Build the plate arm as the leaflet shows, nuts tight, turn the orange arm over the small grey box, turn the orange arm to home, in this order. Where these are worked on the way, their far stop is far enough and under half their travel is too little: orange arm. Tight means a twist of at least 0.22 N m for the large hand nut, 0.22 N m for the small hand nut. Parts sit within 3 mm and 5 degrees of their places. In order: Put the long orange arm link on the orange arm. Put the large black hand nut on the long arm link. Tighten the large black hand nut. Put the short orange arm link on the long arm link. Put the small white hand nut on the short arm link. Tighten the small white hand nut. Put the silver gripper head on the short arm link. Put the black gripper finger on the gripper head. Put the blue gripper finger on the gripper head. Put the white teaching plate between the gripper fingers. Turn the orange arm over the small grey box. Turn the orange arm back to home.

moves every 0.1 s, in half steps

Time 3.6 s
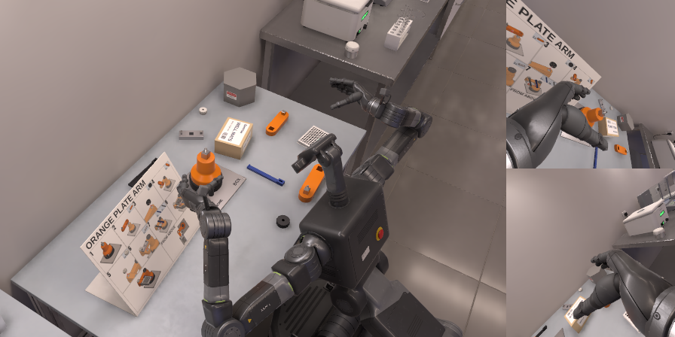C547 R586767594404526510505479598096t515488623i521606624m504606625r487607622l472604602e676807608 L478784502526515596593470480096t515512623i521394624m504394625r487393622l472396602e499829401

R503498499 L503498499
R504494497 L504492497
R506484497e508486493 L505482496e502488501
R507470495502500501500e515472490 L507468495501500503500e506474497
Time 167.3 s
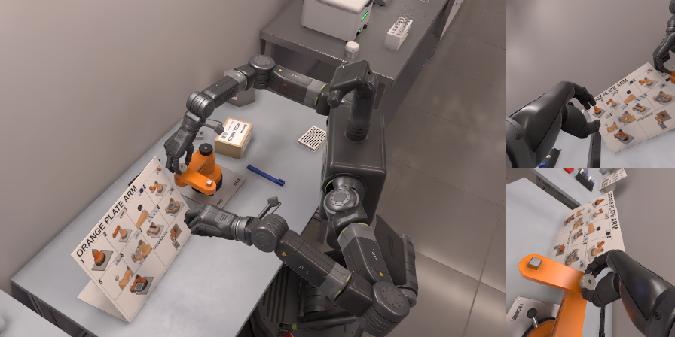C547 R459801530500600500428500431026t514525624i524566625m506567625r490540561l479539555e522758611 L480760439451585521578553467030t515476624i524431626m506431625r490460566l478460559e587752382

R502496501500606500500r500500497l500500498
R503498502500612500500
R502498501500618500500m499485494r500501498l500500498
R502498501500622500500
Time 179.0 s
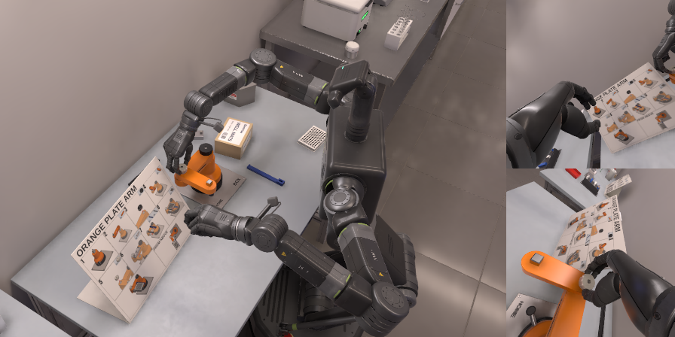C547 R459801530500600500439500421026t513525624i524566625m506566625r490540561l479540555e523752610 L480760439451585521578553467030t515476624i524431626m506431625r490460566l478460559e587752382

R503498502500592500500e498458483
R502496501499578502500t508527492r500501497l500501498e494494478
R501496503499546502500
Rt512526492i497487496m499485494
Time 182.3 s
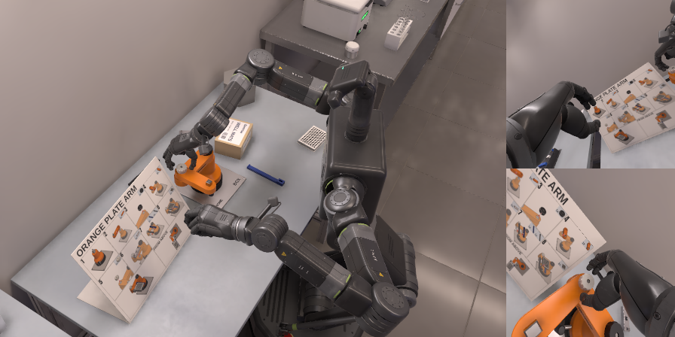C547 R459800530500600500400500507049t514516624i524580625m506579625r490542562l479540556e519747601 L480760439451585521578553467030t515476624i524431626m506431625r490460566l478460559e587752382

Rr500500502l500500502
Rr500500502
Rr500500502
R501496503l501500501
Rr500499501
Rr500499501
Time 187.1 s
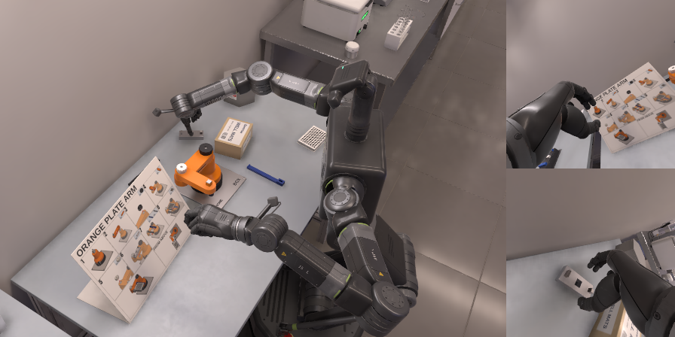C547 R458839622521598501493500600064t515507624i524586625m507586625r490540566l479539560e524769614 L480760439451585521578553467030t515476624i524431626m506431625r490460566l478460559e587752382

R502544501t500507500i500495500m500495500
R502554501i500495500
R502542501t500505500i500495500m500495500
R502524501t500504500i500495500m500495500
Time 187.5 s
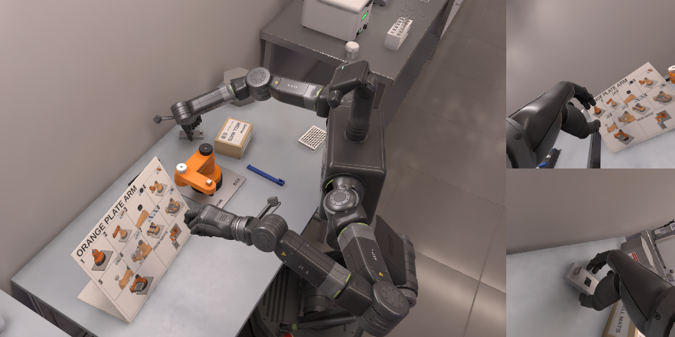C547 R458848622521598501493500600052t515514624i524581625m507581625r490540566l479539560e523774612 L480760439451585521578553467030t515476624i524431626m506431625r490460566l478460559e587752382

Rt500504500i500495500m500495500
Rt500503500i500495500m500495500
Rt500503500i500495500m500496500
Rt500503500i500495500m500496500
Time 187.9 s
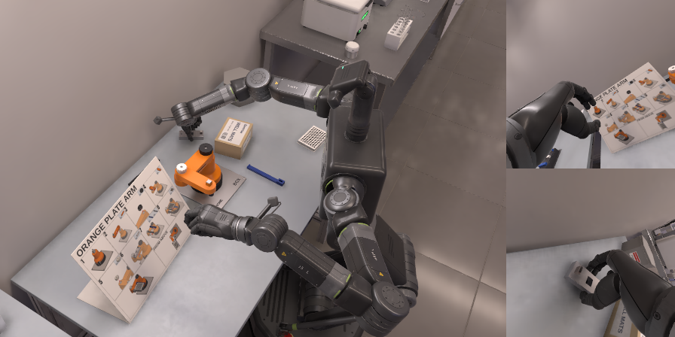C547 R458849622521598501493500600040t515519624i524573625m507574625r490540566l479539560e523775612 L480760439451585521578553467030t515476624i524431626m506431625r490460566l478460559e587752382

Rt500503500i500495500m500496500
Rt500503500i500495500m500496500
Rt500499500i499500500m500495500
Rt501505499i499497499m500498499
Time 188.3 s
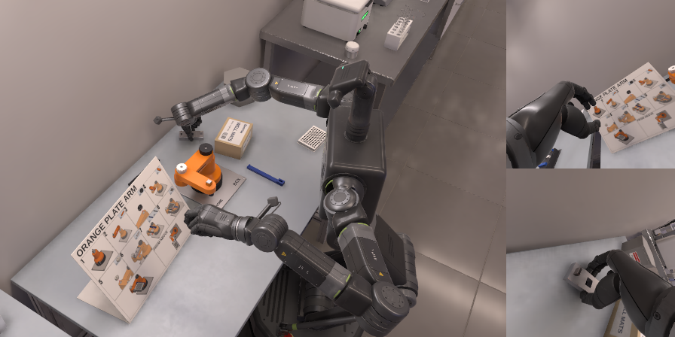C547 R458849622521598501493500600036t515519624i524570625m507570625r490540566l479539560e523775612 L480760439451585521578553467030t515476624i524431626m506431625r490460566l478460559e587752382

Rt502519496i499491498m499493497r500500498l500500498
Rt503531491i499485496m499488495r500500497l501500497
Rt503533490i498484496m499486495r500500497
Rt503533489i498482495m500484494r500500497l501501497
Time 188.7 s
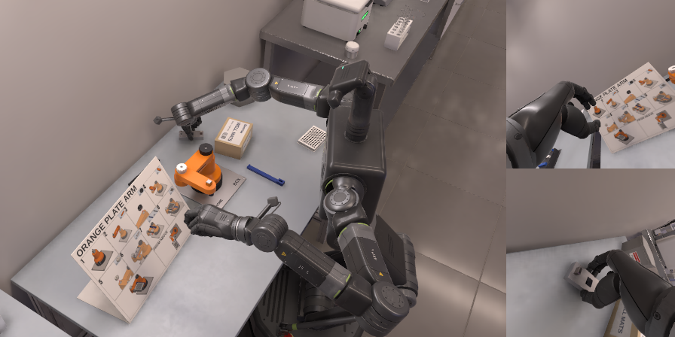C547 R458849622521598501493500600032t515522624i524569625m506570625r490540563l479539557e523775612 L480760439451585521578553467030t515476624i524431626m506431625r490460566l478460559e587752382

Rr500500497
Rl500500498
R501488503r500501497l500500498
R501470503
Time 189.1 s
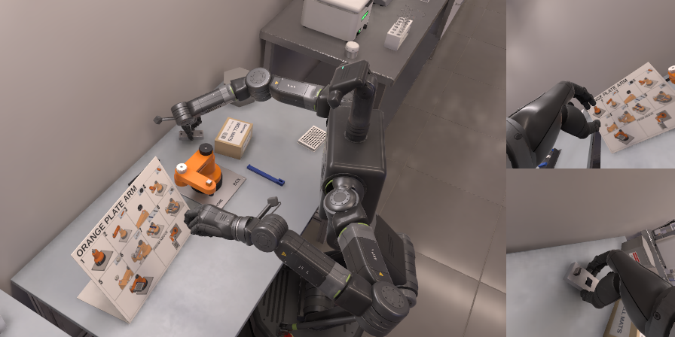C547 R458848622521598501493500600032t515522624i525569625m507569625r490541559l479540554e523775612 L480760439451585521578553467030t515476624i524431626m506431625r490460566l478460559e587752382

R502446501499494502500r500501497l500501498
R502426501500484500500e515450531
R502414501500472500500e520438539
R503414499500464500500r500501499l500501499
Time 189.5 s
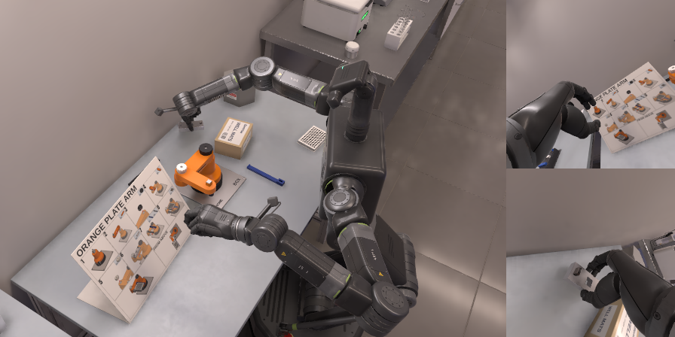C547 R458834622520598504480500598032t515522624i525569625m507569625r490541557l478541552e526766617 L480760439451585521578553467030t515476624i524431626m506431625r490460566l478460559e587752382

R504420497500458500500
R503428495500456500500
R504432493500456500500
R504436489500456500500
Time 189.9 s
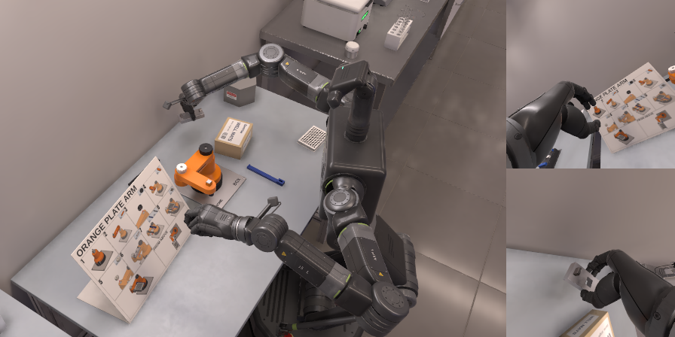C547 R458820621518598510453499588032t515522624i525569625m507569625r490542556l478542551e532758625 L480760440451585521578553467030t515476624i524431626m506431625r490460566l478460559e587752382

R506440485500456500500
R506446481498458499500e529470526
R507450479498456499500e528468523
R508454474500458500500
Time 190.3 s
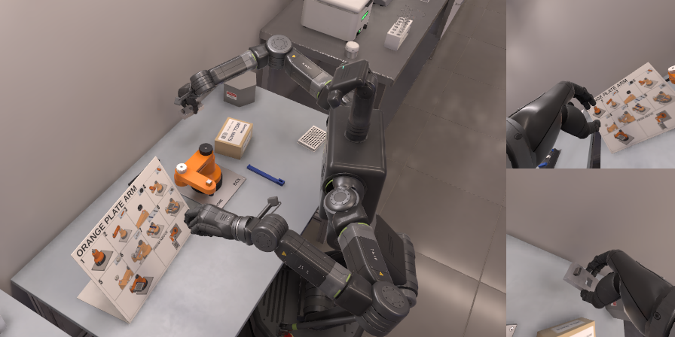C547 R459810617515598515429500571032t515522624i525569625m507569625r490542556l478542551e538751631 L480760440451585521578553467030t515476624i524431626m506431625r490460566l478460559e587752382

R509458471500456500500
R509462468500456500500
R510464469500456500500
R511466465500458500500
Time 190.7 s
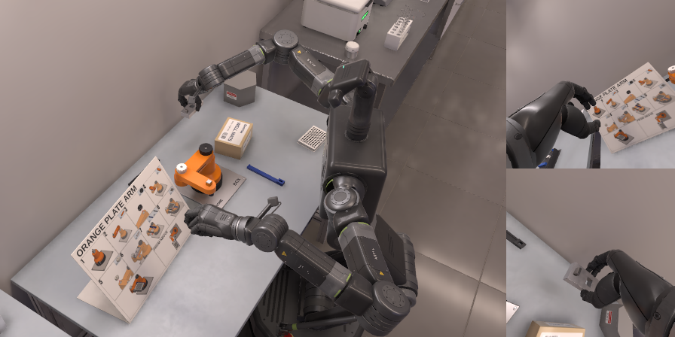C547 R461803611510598519412499547032t515522624i525569625m507569625r490542556l478542551e543748635 L480760440451585521578553467030t515476624i524431626m506431625r490460566l478460559e587751382

R512470463498458499500
R511474460498456499500t505533489m498485495r499501499
R512478463498456499500e522494515
R513480461500456500500e517490510
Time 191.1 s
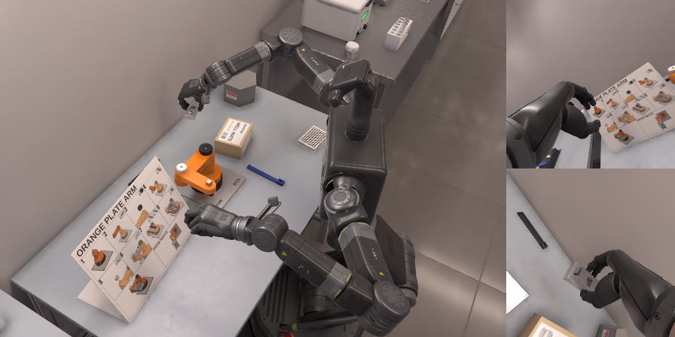C547 R463799604504598521402500520032t516522624i524569625m506569625r490543556l478542551e547747637 L481760440451585521578553467030t515476624i524431626m506431625r490460566l478460559e587752382

R512484463500456500500
R511484460499456502500
R511488460497458501500
R514488459498458499500
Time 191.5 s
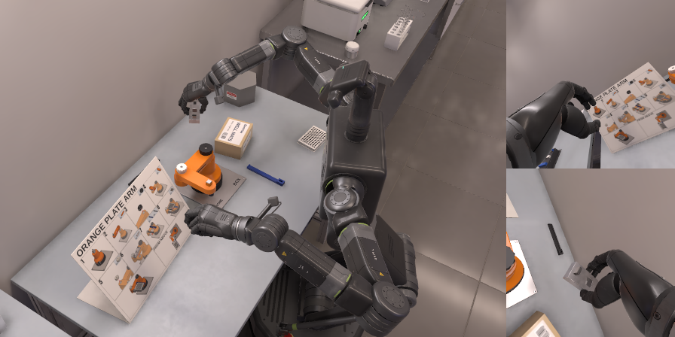C547 R464796596498598521400500491032t516522624i524569625m506569625r489543556l478542551e550747639 L481760440451585521578553467030t515476624i524431626m506431625r490460566l478460559e587752382

R513490461500458500500
R511490460500456500500
R511492460500456500500
R511492460498456499500e503498502
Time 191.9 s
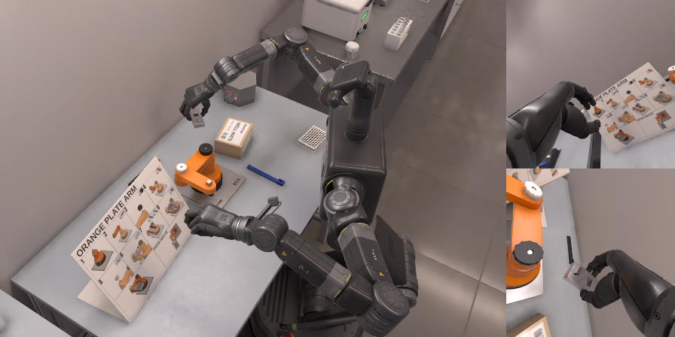C547 R466794588492598520407500463032t516522624i524569625m506569625r489543556l478542551e551748640 L481760440451585521578553467030t515476624i524431626m506431625r490460566l478460559e587752382

R511492460500456500500
R510490462500456500500
R512492463500456500500t503533489
R512492463498456499500
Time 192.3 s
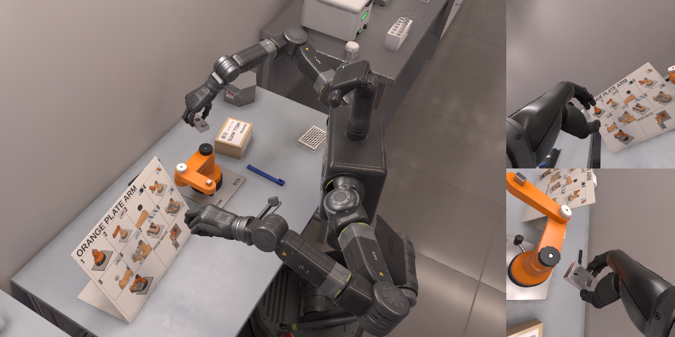C547 R468793581487598517420500440032t516522624i524569625m506569625r489543556l478542551e551748640 L481760440451585521578553467030t515476624i524431626m506431625r490460566l478460559e587752382

R510492462498458499500
R511492460498458499500
R511492460500456500500
R511490460499456502500
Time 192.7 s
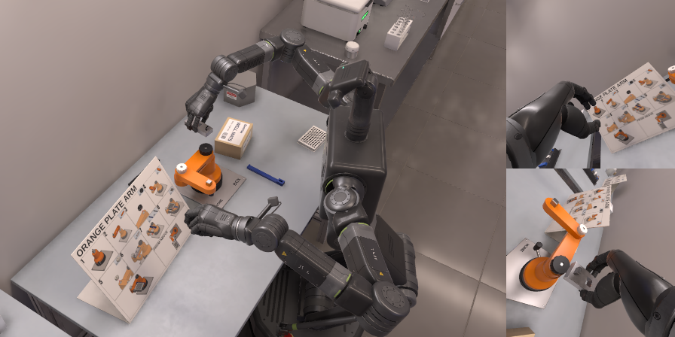C547 R470792572483598512443500418032t516522624i524569625m506569625r489543556l478542551e548750639 L481760440451585521578553467030t515476624i524431626m506431625r490460566l478460559e587752382

R511492460500456500500e484506488
R511492460500456500500e480500482
R511490460500456500500e477502480
R511492460498456499500
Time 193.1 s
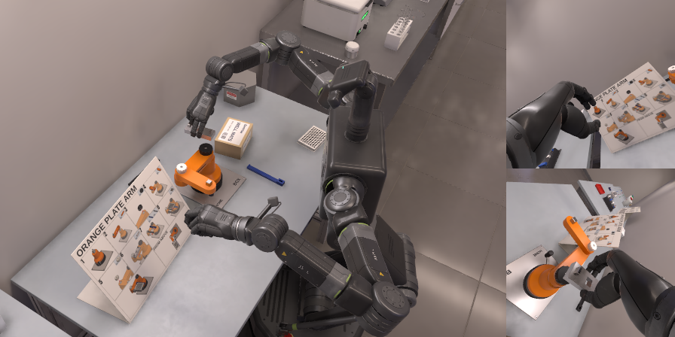C547 R472790564480598507470500405032t516522624i524569625m506569625r489543556l478542551e544750636 L481760439451585521578553467030t515476624i524431626m506431625r490460566l478460559e587752382

R511490460498456499500
R511492460500456500500t502533489
R511490460500458500500
R513490457500456500500
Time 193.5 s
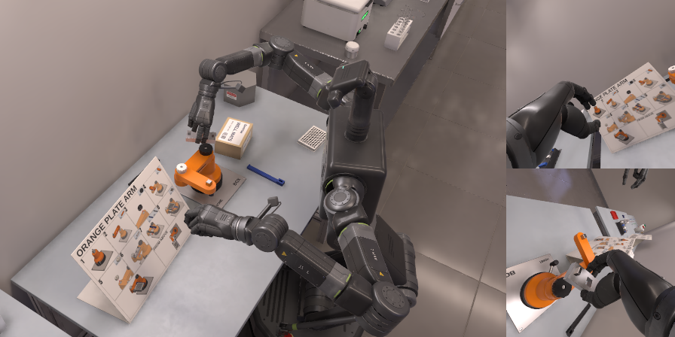C547 R474789555479598500498500400032t515522624i524569625m506569625r489543556l478542551e538753631 L480760439451585521578553467030t515476624i524431626m506431625r490460566l478460559e587752382

R511490456500456500500
R511492456500456500500e466502462
R511490456500458500500e463500456
R514490455500458500500e465496455
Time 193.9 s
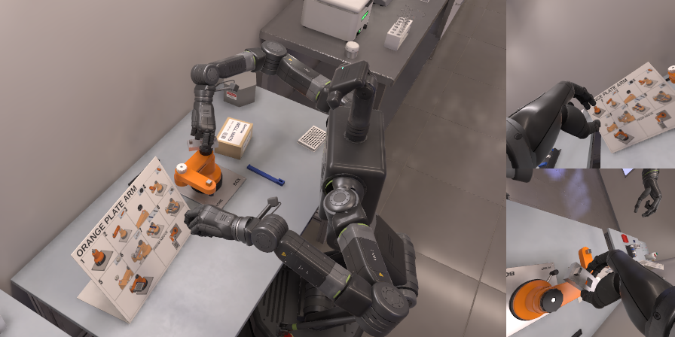C547 R476787546480598494527500404032t514522624i524569625m506569625r489543556l478542551e531754624 L480760439451585521578553467030t515476624i524431626m506431625r490460566l478460559e587752382

R513488452500458500500
R513492452500456500500
R512492450500456500500
R514494446500456500500
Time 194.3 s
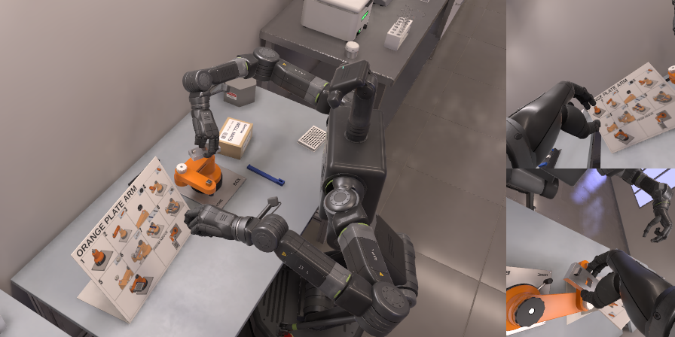C547 R478786536482598488554500416032t514522624i524569625m506569625r489543556l478542551e524754614 L480760439451585521578553467030t515476624i524431626m506431625r490460566l478460559e587752382

R515496442500458500500
R516500440500458500500
R516508435500458500500e470498423
R516520435500458500500
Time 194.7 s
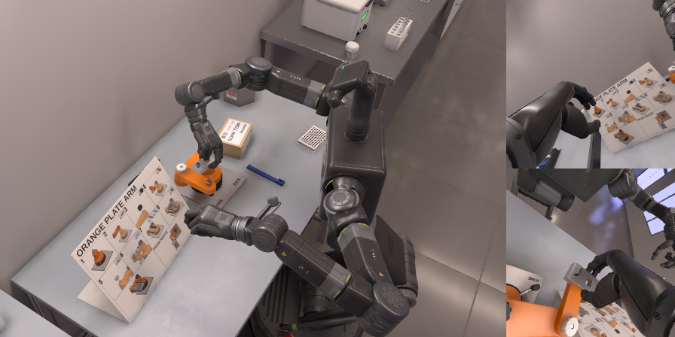C547 R481787523486598484576500435032t514522624i524569625m506569625r489543556l478542551e518754601 L480760439451585521578553467030t515476624i524431626m506431625r490460566l478460559e587752382

R514534443500464500500
R510548462500474500500
R505542482500486500500
R504522497500494500500
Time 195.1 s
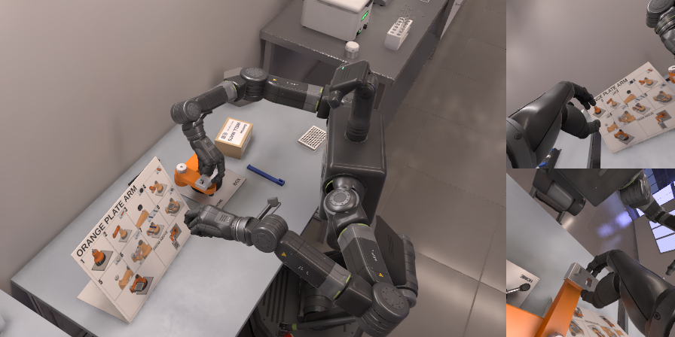C547 R482795516489598482585500448032t514522624i524569625m506569625r489543556l478542551e515758591 L480760439451585521578553467030t515476624i524431626m506431625r490460566l478460559e587752382

R503504502
hold
hold
R500502500498502499500t504533488i497482494
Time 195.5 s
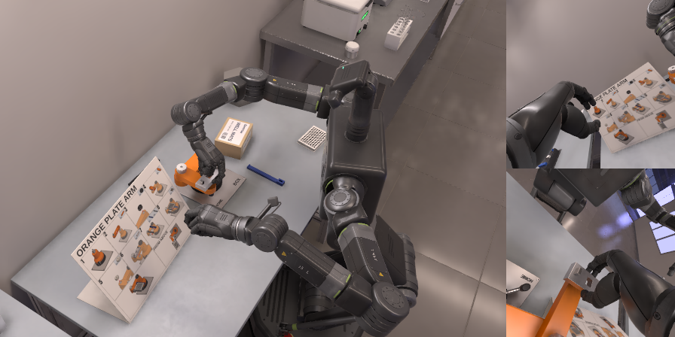C547 R483795516489598482585500448032t514522624i524569625m506569625r489543556l478542551e515759591 L480760439451585521578553467030t515476624i524431626m506431625r490460566l478460559e587752382

R500508500498504499500
R502510501
R503508504500502500500
R501506503
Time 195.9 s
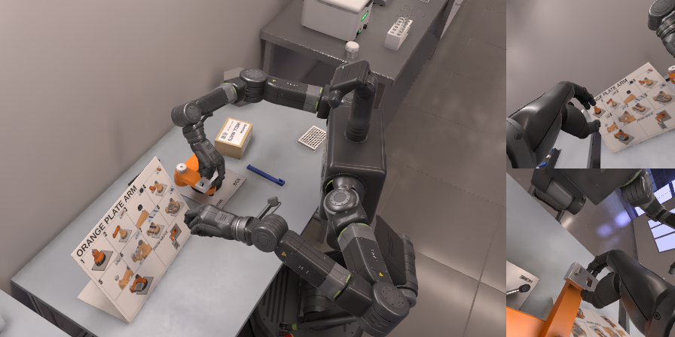C547 R483797516490598482584499446032t515522624i523569625m506569625r489543556l478542551e515760591 L480760439451585521578553467030t515476624i524431626m506431625r490460566l478460559e587752382

R501504503
R502502501
hold
hold
R502504501500498500500
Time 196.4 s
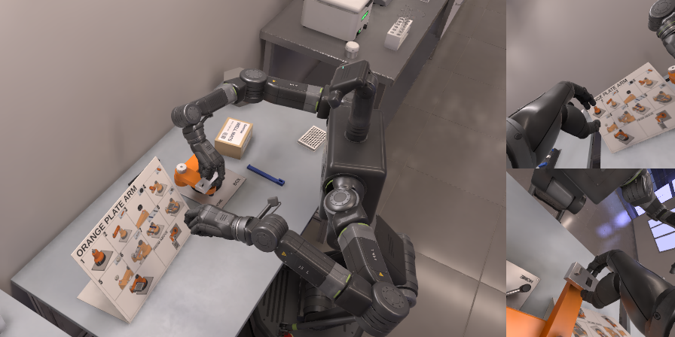C547 R483798516490598482584499446032t515522624i523569625m506569625r489543556l478542551e515761591 L480760439451585521578553467030t515476624i524431626m506431625r490460566l478460559e587752382

R503512499
R503518499500498500500
R503520499500498500500e500504500
R503520499
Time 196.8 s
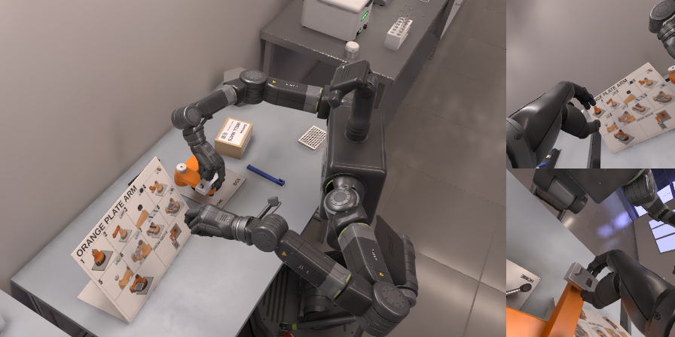C547 R483800516490598482585499447032t515522624i523568625m506569625r489543556l478542551e515761591 L480760440451585521578553467030t515476624i524431626m506431625r490460566l478460559e587752382

R500518500
R500520500
R501524498
R501526498t504534489i499484496
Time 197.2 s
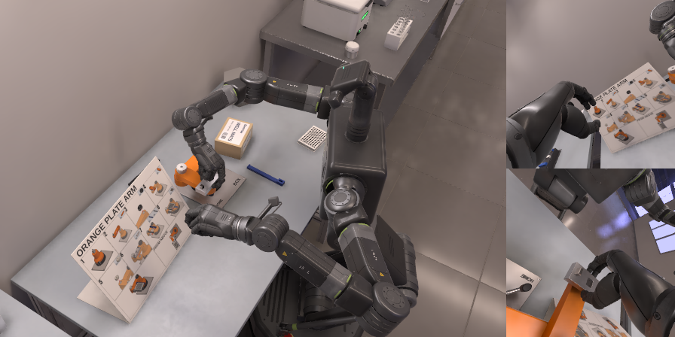C547 R483800516489598481585500448032t514521624i523568625m506568625r489543556l478542551e514761591 L481760439451585521578553467030t515476624i524431626m506431625r490460566l478460559e587752382

R498526499
R498520499
hold
R499514502
R499506502
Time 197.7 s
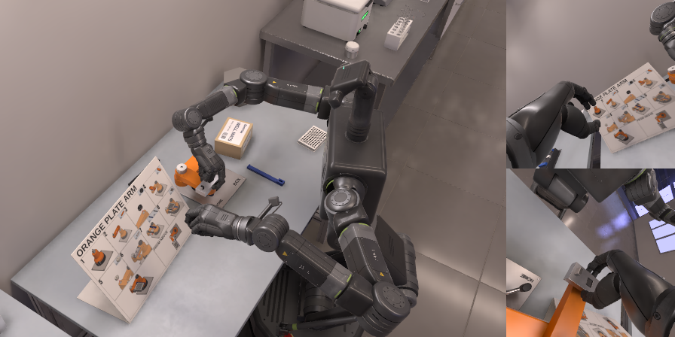C547 R483801516489598481585500448032t514521624i524568625m506568624r489543556l478542551e514762591 L481760440451585521578553467030t515476624i524431626m506431625r490460566l478460559e587752382

R498500503
R498494503
R500492504
R501490503t504533489i497483495m500484494
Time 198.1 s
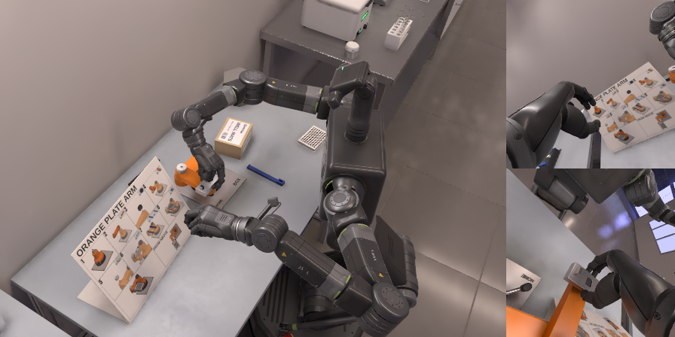C547 R483801516490598482585499448032t515522624i524569625m506569625r489543556l478542551e514762591 L480760439451585521578553467030t515476624i524431626m506431625r490460566l478460559e587752382

R501490503
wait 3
Rt501517496i499491498m499491497
Rt499500500i500499500m500499500
Rt500499500i500501500m500501500
Rt500499500i500501500m500501500
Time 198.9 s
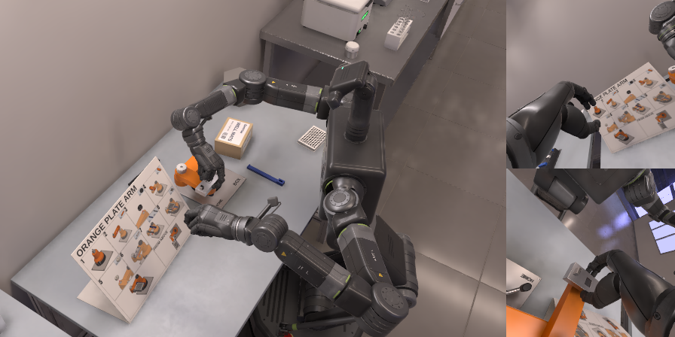C547 R483800516490598482585499448036t515520624i524571626m507571626r489543556l478542551e514761591 L480760439451585521578553467030t515476624i524431626m506431625r490460566l478460559e587752382

Rt500499500i500502500m500502500
R501498503t500498500i500502500m500502500
Rt500493499i500508499m500507499r500499504l501498502
Rt500492500i500509499m500509499l500499503
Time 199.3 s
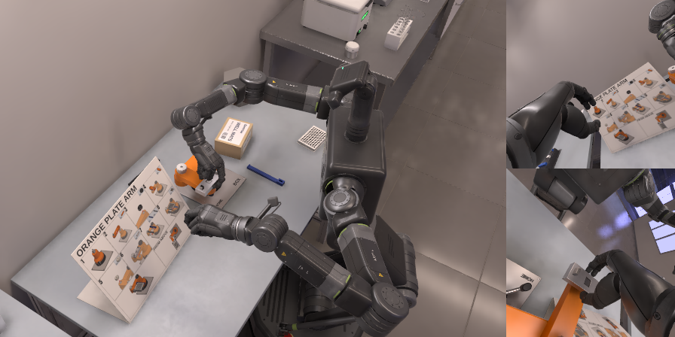C547 R482799516490598482585499448042t515517624i524575626m507575626r490542557l478541552e514761591 L480760439451585521578553467030t515476624i524431626m506431625r490460566l478460559e587752382

Rt500495500r500498507l500498505
Ri500503500l500499503
Rr500501503
Rr500500502l501500502
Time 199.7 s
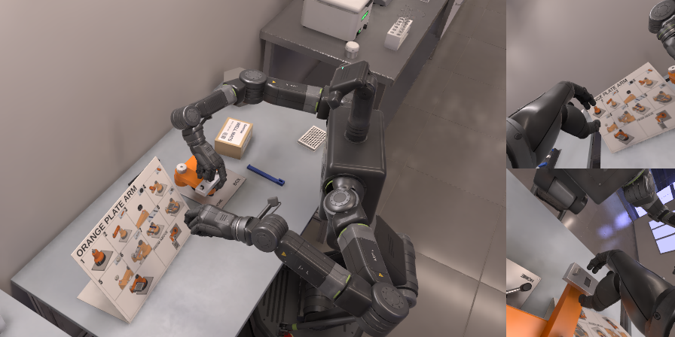C547 R482800516490598482585499448055t514512624i524582625m507582625r490541564l478540556e514761591 L480760439451585521578553467030t515476624i524431626m506431625r490460566l478460559e587752382

Rr500500502
hold
Rr500499501l500500502
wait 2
R501482503t501501500m499499500l501500500
R499464506500502500500t501509500i500496500m499496500r500500499l501500499
